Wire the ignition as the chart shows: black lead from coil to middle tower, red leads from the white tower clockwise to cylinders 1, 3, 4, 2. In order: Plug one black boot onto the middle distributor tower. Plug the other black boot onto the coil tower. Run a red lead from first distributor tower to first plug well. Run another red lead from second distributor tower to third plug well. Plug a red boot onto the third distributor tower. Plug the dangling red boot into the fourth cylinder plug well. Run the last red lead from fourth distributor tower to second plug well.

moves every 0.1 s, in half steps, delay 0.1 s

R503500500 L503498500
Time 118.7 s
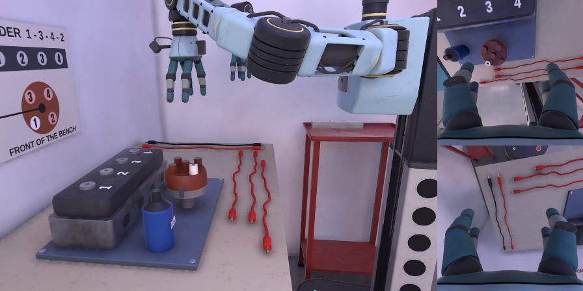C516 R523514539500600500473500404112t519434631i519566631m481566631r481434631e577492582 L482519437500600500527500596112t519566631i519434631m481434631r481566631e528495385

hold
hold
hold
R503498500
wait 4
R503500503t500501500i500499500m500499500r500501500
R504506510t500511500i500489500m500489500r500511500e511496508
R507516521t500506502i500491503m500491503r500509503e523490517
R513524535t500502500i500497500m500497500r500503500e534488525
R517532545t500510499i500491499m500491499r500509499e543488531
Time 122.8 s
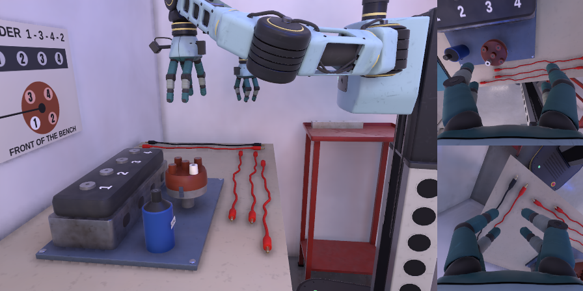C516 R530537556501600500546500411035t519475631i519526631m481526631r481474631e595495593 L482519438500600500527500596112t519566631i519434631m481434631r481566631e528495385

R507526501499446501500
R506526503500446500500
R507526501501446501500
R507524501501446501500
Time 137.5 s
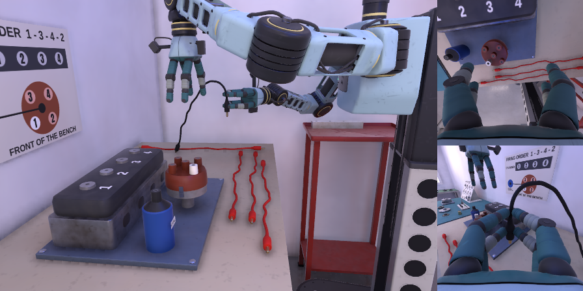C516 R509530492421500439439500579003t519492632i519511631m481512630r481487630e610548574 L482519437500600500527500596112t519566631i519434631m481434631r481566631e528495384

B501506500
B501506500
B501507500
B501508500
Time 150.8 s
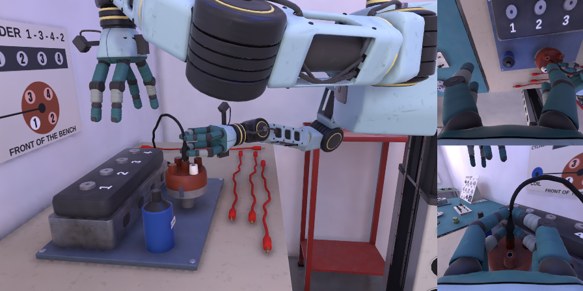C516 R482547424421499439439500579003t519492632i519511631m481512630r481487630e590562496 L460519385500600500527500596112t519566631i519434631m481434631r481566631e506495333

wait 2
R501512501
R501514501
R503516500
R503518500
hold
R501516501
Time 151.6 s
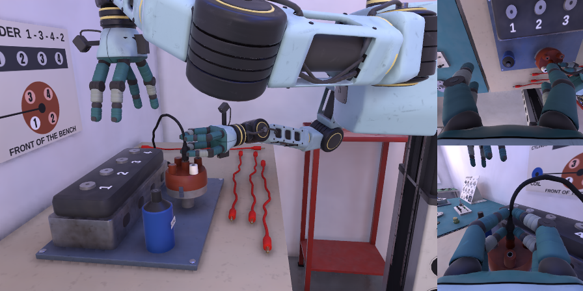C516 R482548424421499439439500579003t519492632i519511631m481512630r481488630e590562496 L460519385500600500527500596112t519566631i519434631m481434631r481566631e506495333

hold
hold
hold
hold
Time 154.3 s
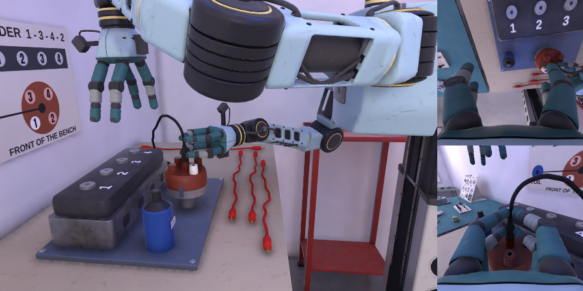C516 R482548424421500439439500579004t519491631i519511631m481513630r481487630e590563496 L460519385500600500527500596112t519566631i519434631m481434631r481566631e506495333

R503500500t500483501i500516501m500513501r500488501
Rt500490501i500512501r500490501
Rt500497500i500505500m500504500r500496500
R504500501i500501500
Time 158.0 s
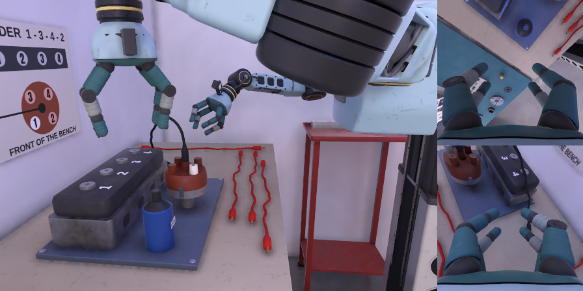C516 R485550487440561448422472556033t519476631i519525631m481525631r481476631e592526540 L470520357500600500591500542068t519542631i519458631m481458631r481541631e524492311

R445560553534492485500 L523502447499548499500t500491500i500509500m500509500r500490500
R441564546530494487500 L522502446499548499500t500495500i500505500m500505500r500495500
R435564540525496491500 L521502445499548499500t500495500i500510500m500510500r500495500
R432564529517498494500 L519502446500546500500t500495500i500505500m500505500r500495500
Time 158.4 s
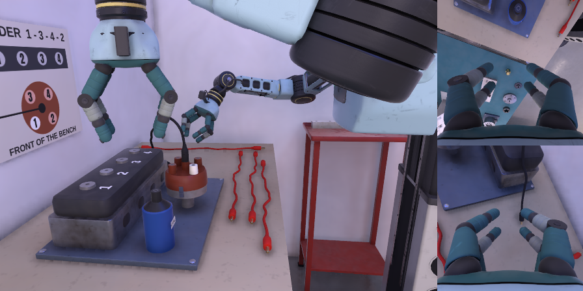C516 R477560495448574456417470548033t519476631i519525631m481525631r481476631e581528536 L473520349500600500598500518050t519533631i519466631m481466631r481533631e530493307

R434560519511500497500 L519500449500544500500t500495500i500506500m500506500r500495500
R439550505 L519500457500538500500t500495500i500505500m500505500r500495500
R448538496 L517498466500532500500t500495500i500505500m500505500r500495500
R462524493 L512498476499522499500t500493499i500511498m500511498r500490498
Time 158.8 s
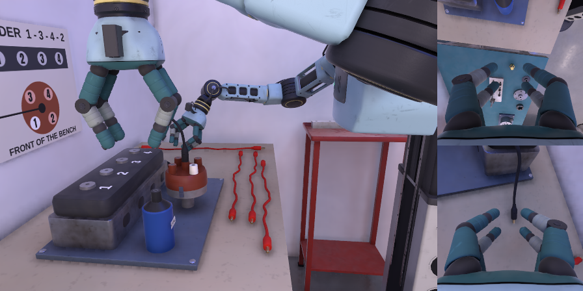C516 R465569498451577460416469545033t519476631i519525631m481525631r481476631e569531530 L476520340500600500600500493036t519526631i519474632m481474632r481527631e537493303

R476516493 L508498483499516499500t500498500i500502500m500502500r500497500
R487508496 L507498490i500499500m500499500
R494504497 L504498496500504500500
L504498499
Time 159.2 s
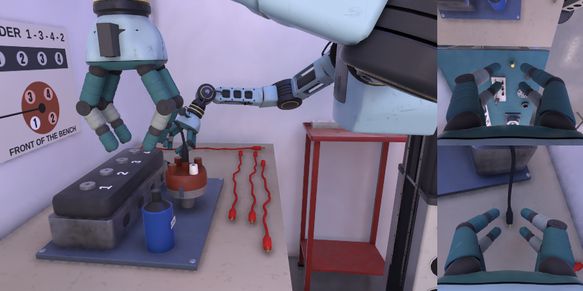C516 R462571497450577461416469545033t519476631i519525631m481525631r481476631e566531527 L476520338500600500599500486031t519524631i519477631m481477631r481523631e538493302

hold
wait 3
L504498501
L506498503
hold
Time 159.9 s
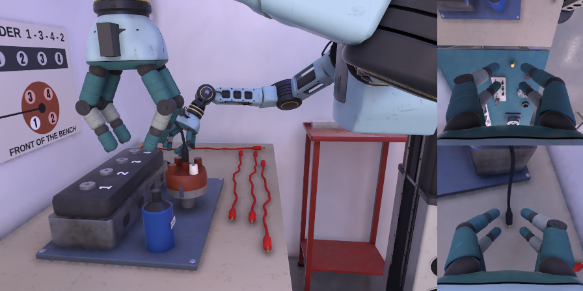C516 R462571497450577461416469545033t519476631i519525631m481525631r481476631e566532527 L476520338500600500599500486032t519524631i519476631m481476631r481524631e538493302

hold
hold
R500504497t500501500i500499500
R496510493t500506498i500493498m500493498r500507498
R489522486t500502500i500497500m500497500r500502500
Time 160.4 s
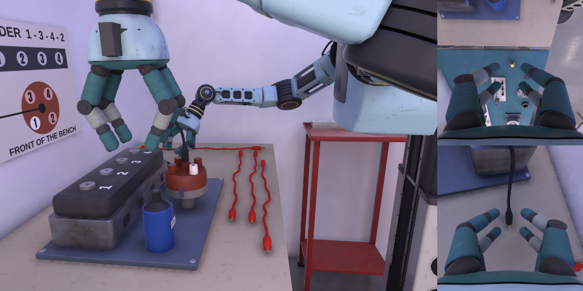C516 R461572497450577461416469545032t519476631i519524631m481525631r481476631e566532527 L477520338500600500599500486032t519524631i519476631m481476631r481524631e538493302

R483532480t500506498i500491498m500491498r500509498
R479540476t500499501i500501501m500501501r500499501
R479542476
R480534480t500497501
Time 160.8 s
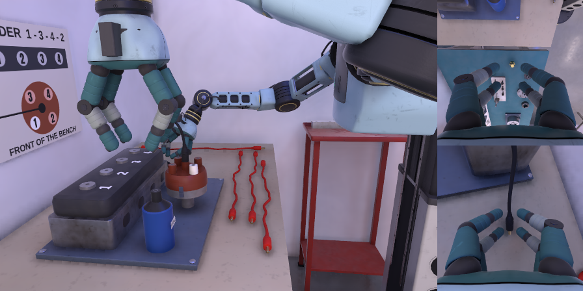C516 R458578494450577461416469545025t519479631i519520631m481520631r481480631e562533523 L477520338500600500599500486032t519524631i519476631m481476631r481524631e538493302

R484524485
hold
R496506496
hold
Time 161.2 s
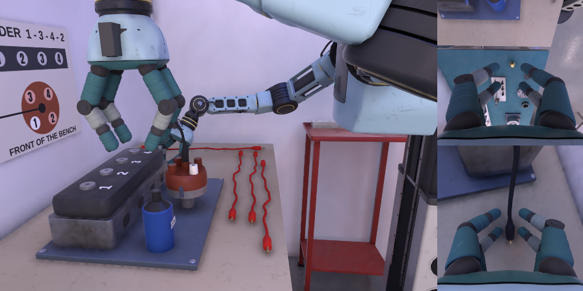C516 R456581492450577461416469545027t519478631i519522631m481522631r481478631e560534521 L477520338500600500599500486032t519524631i519476631m481476631r481524631e538493302

R501500501
hold
Rt500505500i500495500m500495500r500505500
hold
Rt500505500i500495500m500495500r500505500
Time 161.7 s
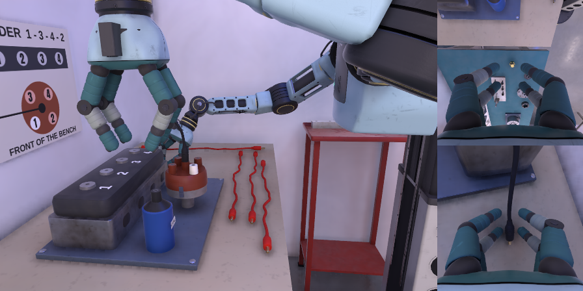C516 R456581492450577461416469545021t519482631i519519631m481519631r481481631e560534520 L477520338500600500599500486032t519524631i519476631m481476631r481524631e538493302

Rt500505500i500495500m500495500r500505500
Rt500505500i500495500m500495500r500505500
Rt500505500i500495500m500495500r500505500
Rt500505500i500495500m500500499r500500499
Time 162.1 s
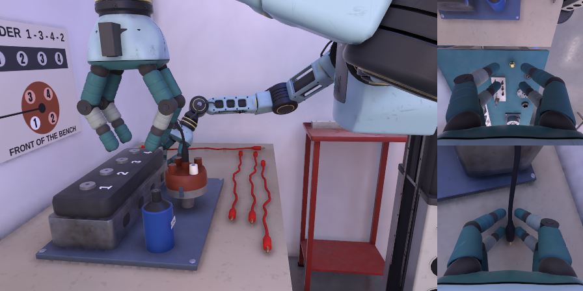C516 R456581492450577461416469545011t519487631i519514631m481515631r481485632e560534520 L477520338500600500599500486032t519524631i519476631m481476631r481524631e538493302

Rt500505500i500495500m500500499
Rt500505500i500495500
Rt500506500i500494500
Rt500507499i500493499
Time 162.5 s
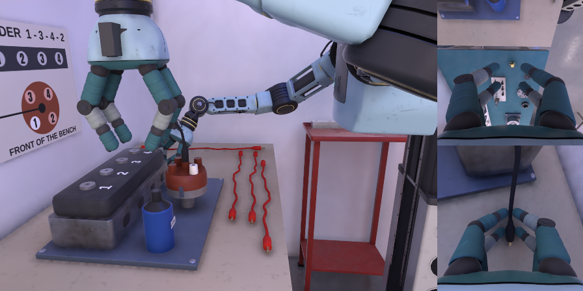C516 R456581492450577461416469545005t519490632i519511632m481516631r481484631e560534521 L477520338500600500599500486032t519524631i519476631m481476631r481524631e538493302

Rt500507497i500490496m500493498r500506498
Rt500518490i500475486m500478490r500521491
Rt500526484i500463475m500466481r500533482
Rt500529481i500460470m500464476r500536477
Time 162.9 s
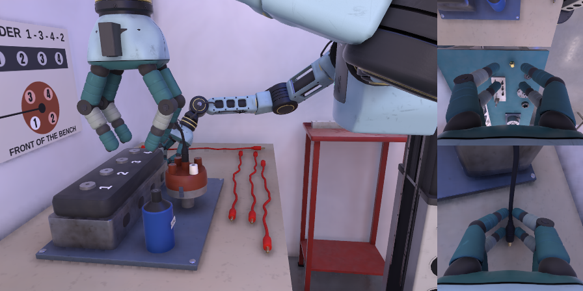C516 R456581492450577461416469545004t518491632i519510632m481514630r481486630e560534521 L477520338500600500599500486032t519524631i519476631m481476631r481524631e538493302

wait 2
Ri500460471
Re493484510
Re493472518
Re490460524
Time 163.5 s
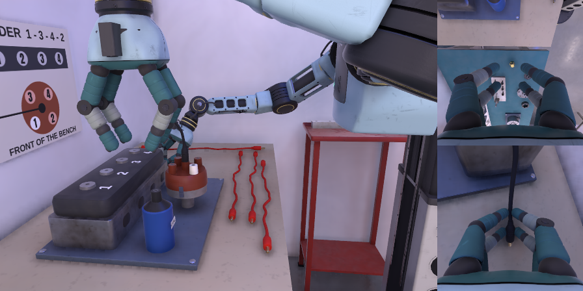C516 R456581492450577461416469545003t518491632i519510632m481513630r481487630e560534521 L477520338500600500599500486032t519524631i519476631m481476631r481524631e538493302

R504494501
R504488501497500500500
R507474499493500501500
R510458498487500504500
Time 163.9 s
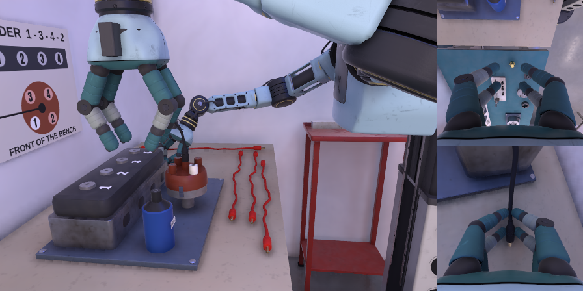C516 R456580492450577461417469545003t518491632i519510632m481513630r481487630e559529524 L477520338500600500599500486032t519524631i519476631m481476631r481524631e538494302

R517438497479500507500
R527422495472500509500
R535414493463500512500
R542412485456500513500
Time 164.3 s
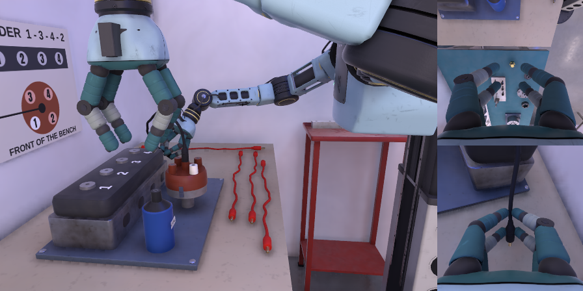C516 R459569491446569451418472550003t518491632i519510632m481513630r481487630e564528529 L477520338500600500599500486032t519524631i519476631m481476631r481524631e538494302

R546416478452500515500
R549420473448500516500
R549426467448498516500e558516518
R550430460446498518500
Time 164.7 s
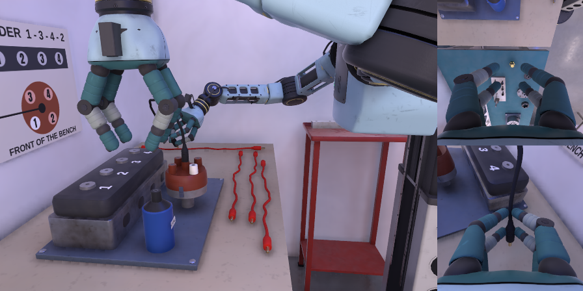C516 R464558487442553438420478556003t518491632i519510632m481513630r481487630e571529532 L477520338500600500599500486032t519524631i519476631m481476631r481524631e538494302

R552434453446498518500
R553436446446498518500
R559438440446500518500
R563440433448500516500
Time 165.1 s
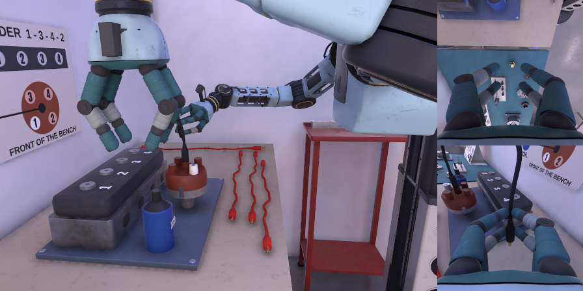C516 R472547479439529427421486560003t518491632i519510632m481513630r481487630e580532534 L477520338500600500599500486032t519524631i519476631m481476631r481524631e538494302

R570442423451502513500
R573444414456504510500
R575448406466506506500
R574454399479510502500
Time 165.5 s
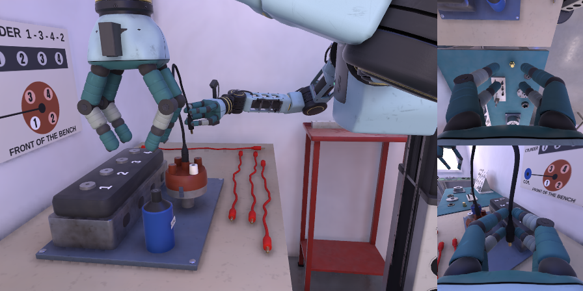C516 R482538468436506423423497564003t518491632i519510632m481513630r481487630e590538532 L477520338500600500599500486032t519524631i519476631m481476631r481524631e538494302

R567462403489510500500
R554472416494510500500
R543476427496508501500
R538482439496506501500
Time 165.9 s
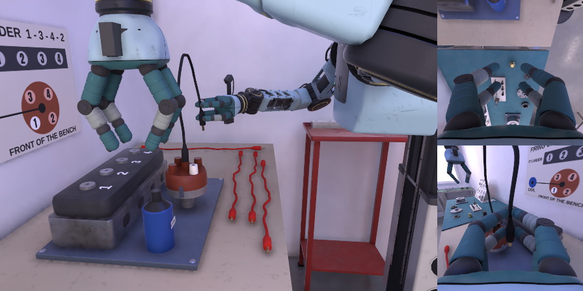C516 R491532453431501427427501569003t518491632i519510632m481513630r481487630e593534535 L477520338500600500599500486032t519524631i519476631m481476631r481524631e538494302

R535482442496508501500
R537482427499512501500
R539484406501518499500e392440490
R537490388504522499500
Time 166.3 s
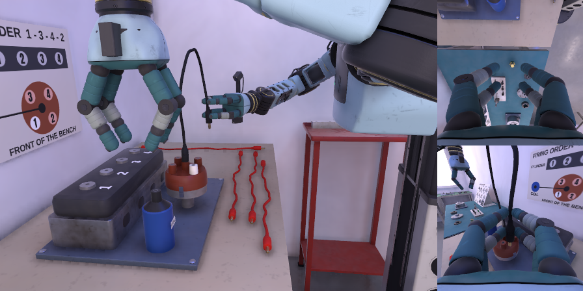C516 R496529442428497431431502572003t518491632i519510632m481513630r481487630e584520541 L477520338500600500599500486032t519524631i519476631m481476631r481524631e538494302

R530496378507526499500e349488431
R514500371507528499500m500465477e329488397
R497500369507530499500e322480362
R479506370504532499500e331474335
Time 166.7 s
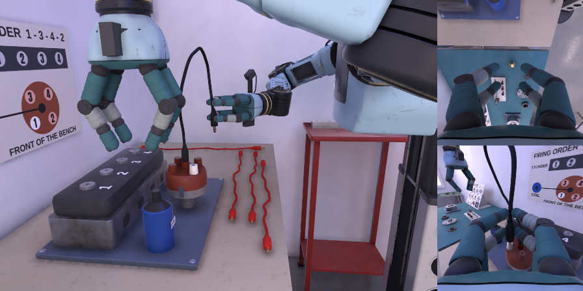C516 R499528424419499441441501581003t518491632i519510632m481513630r481487630e562518533 L477520338500600500599500486032t519524631i519476631m481476631r481524631e538494302

R463510375503536497500e354468315
R451516379501536499500e383462305
R439520382500536500500e413456303
R432524386500532500500e441452308
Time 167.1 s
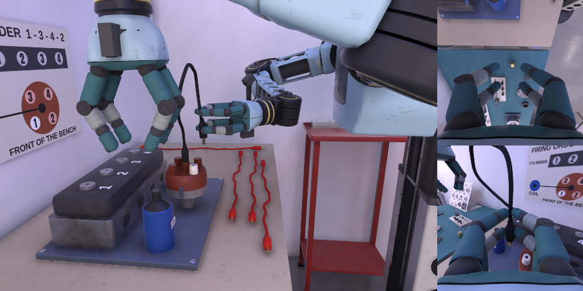C516 R492530405410501456456500590003t518491632i519510632m481513630r481487630e538513507 L477520338500600500599500486032t519524631i519476631m481476631r481524631e538494302

R427526392499526501500e467468328
R427530403
R431536419
R439538440
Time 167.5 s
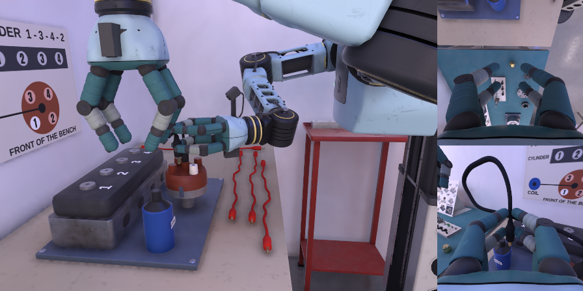C516 R479536387405500469469498595003t518491632i519510632m481513630r481487630e531509476 L477520338500600500599500486032t519524631i519476631m481476631r481524631e538494302

R450536457e512534448
R463530472497500497500
R476520485
R489512492
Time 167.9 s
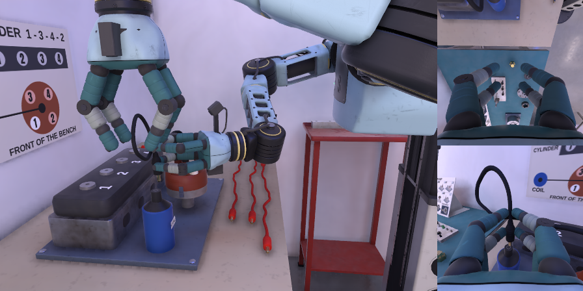C516 R473541382405500470470499595003t518491632i519510632m481513630r481487630e532512470 L477520338500600500599500486032t519524631i519476631m481476631r481524631e538493302

R494506497
hold
hold
hold
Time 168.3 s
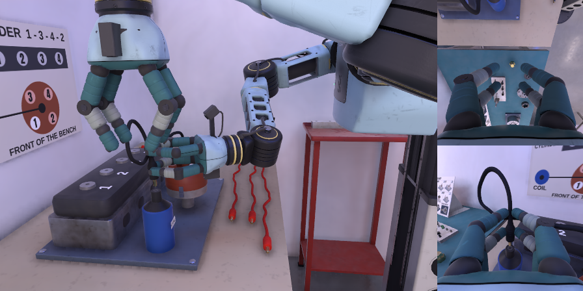C516 R471542381405501470470500595003t518491632i519510632m481513630r481487630e533513468 L477520338500600500599500486032t519524631i519476631m481476631r481524631e538493302

hold
R503502500
R503504500
R504506501
R504508501
R504510501
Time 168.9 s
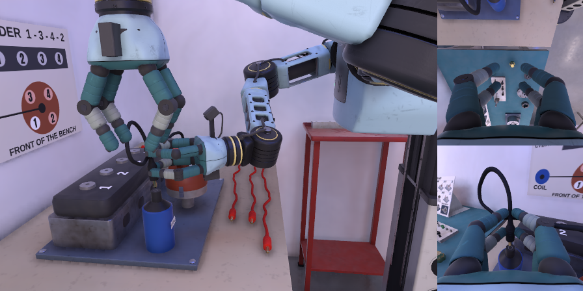C516 R471543381405501470470500595003t518491632i519510632m481513630r481487630e533514468 L477520338500600500599500486032t519524631i519476631m481476631r481524631e538493302

R503510500
R501510501
hold
R503504503
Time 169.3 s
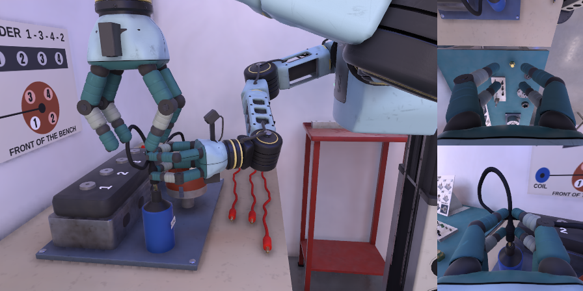C516 R471544381405500470470500595003t518491632i519510632m481513630r481487630e533515468 L477520338500600500599500486032t519524631i519476631m481476631r481524631e538493302

hold
hold
hold
hold
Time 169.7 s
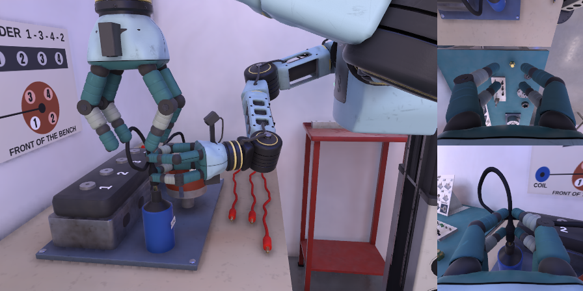C516 R471545381405501470470500595003t518491632i519510632m481513630r481487630e533515468 L477520338500600500599500486032t519524631i519476631m481476631r481524631e538493302

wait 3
R501502501
R501506501
R501510501
R503514500
R503516500
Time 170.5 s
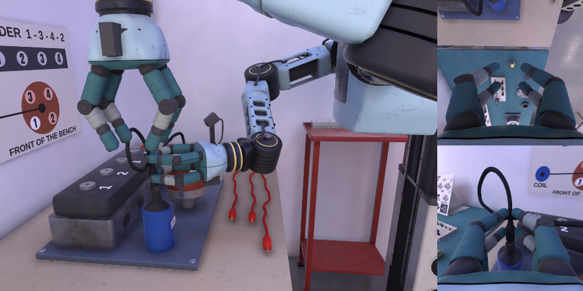C516 R471546381405500470470500595003t518491632i519510632m481513630r481487630e533515467 L477520338500600500599500486032t519524631i519476631m481476631r481524631e538493302

R503518500
R503516503
R501518501
R501516501
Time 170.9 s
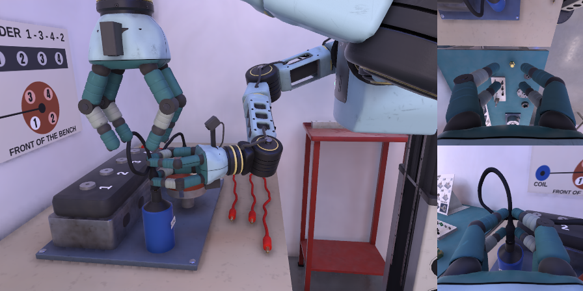C516 R472547381405500470470500595003t518491632i519510632m481513630r481487630e534517467 L477520338500600500599500486032t519524631i519476631m481476631r481524631e538493302

hold
hold
hold
hold
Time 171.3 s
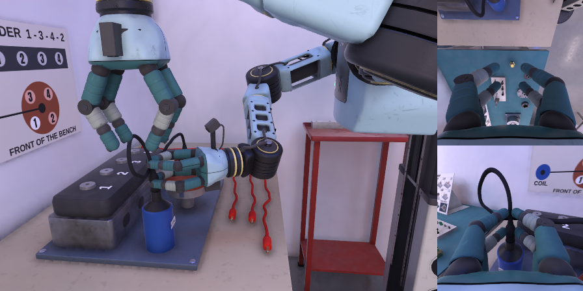C516 R472548381405500470470500595003t518491632i519510632m481513630r481487630e534517466 L477520338500600500599500486032t519524631i519476631m481476631r481524631e538493302

R501510501
R501512501
R501514501
R501516501
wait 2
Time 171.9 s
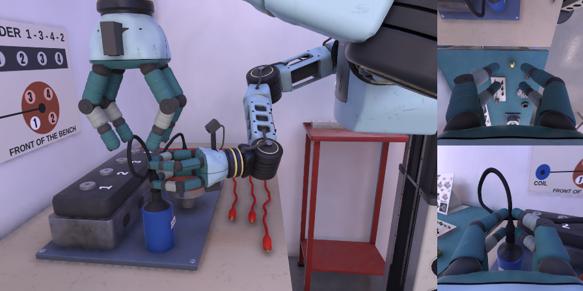C516 R472548381405499470470500595003t518491632i519510632m481513630r481487630e534517466 L477520338500600500599500486032t519524631i519476631m481476631r481524631e538493302

hold
R500516500
R500518500
hold
R501520501
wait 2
R501514501
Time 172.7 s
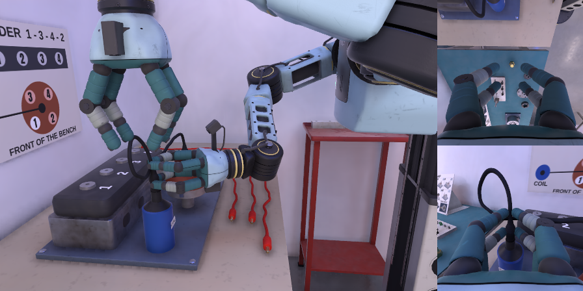C516 R472549381405499470470500595003t518491632i519510632m481513630r481488630e534518466 L477520338500600500599500486032t519524631i519476631m481476631r481524631e538493302

R501510501
R501504501
R501500501
R501496501
R501492501
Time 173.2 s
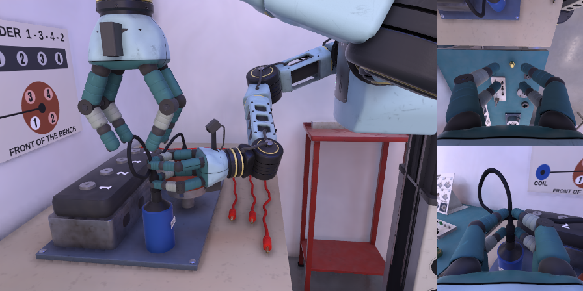C516 R472548381405500470470500595003t518491632i519510632m481513630r481488630e534517466 L477520338500600500599500486032t519524631i519476631m481476631r481524631e538493302

hold
R501492501
R503492500
hold
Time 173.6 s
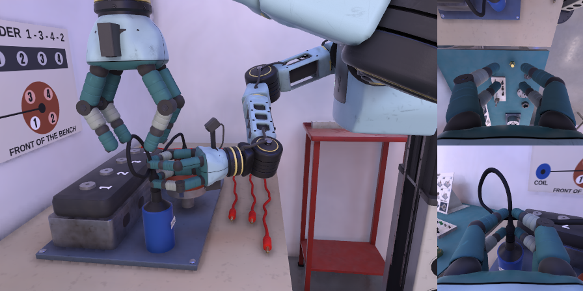C516 R472548381405501470470500595003t518491632i519510632m481513630r481488630e534517467 L477520338500600500599500486032t519524631i519476631m481476631r481524631e538493302

hold
R504496501t500527484i500463475m500467480r500531481
R504500501t500514492i500478487m500479490r500519491
Rt500492498i500505497m500503499r500496500
Rt500485499i500514499m500511501r500488501
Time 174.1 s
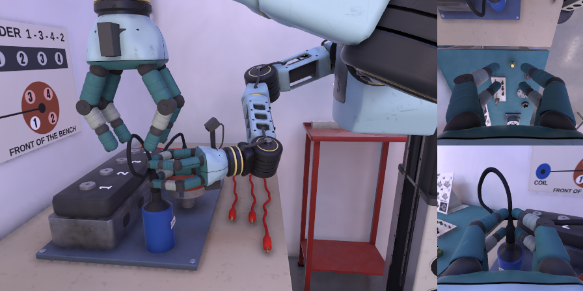C516 R472548381405501470470500595004t518490632i519510632m481514631r481487630e534517467 L476520338500600500599500486032t519524631i519476631m481476631r481524631e538493302

R501500501t500484500i500517500m500512501r500487501
Rt500490501i500513501
Rt500497500i500508500m500504500r500496500
Rt500501500i500505500m500500499
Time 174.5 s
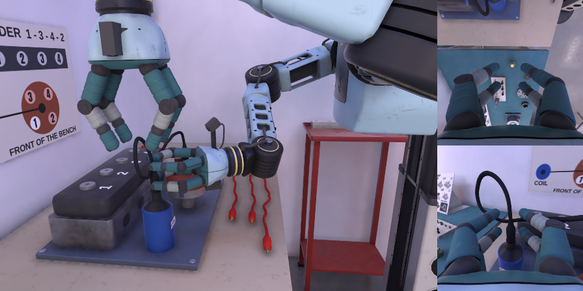C516 R472548381405500470470500595032t518475631i519523631m481524631r481476631e534517467 L477520338500600500599500486032t519524631i519476631m481476631r481524631e538493302

R509496506t500501500m500499500r500501500
R520492508
R534490514i500501500
R547486518
